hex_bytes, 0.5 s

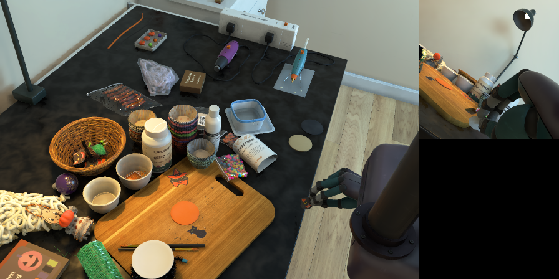R 294 729 548, -75 64 13, -63 -77 11, 0, tips 15 42 123, 23 53 125, 6 54 125, -10 42 56, -22 42 51. Camera 793, 4 70 71, 100 -6 0

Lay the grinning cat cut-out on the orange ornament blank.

8D8BC0A4C9109E2643FFF8008008008008008007F97EA7F980181A7F2800800800
